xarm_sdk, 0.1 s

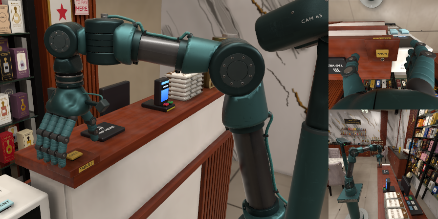R 449 197 59, 0 0 -100, -1 100 0, 123, tips 0 -72 145, 35 69 147, 12 69 147, -12 69 147, -35 69 147. Camera -76 679 386, 47 -82 -32, -86 -51 3
arm.set_servo_cartesian([448.9, 196.9, 58.6, 180.0, 0.1, -179.6])
arm.set_gripper_position(829)
arm.move_thumb(0.0, -71.9, 144.8)
arm.move_index(34.5, 69.0, 146.7)
arm.move_middle(11.5, 69.2, 146.8)
arm.move_ring(-11.5, 69.3, 146.9)
arm.move_little(-34.5, 69.1, 146.9)

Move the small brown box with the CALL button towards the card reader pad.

arm.set_servo_cartesian([454.0, 195.2, 42.6, 180.0, 0.1, -179.6])
arm.set_gripper_position(766)
arm.move_thumb(0.0, -61.9, 147.8)
arm.move_index(34.5, 65.0, 147.7)
arm.move_middle(11.5, 65.2, 147.8)
arm.move_ring(-11.5, 66.3, 147.9)
arm.move_little(-34.5, 66.1, 147.9)
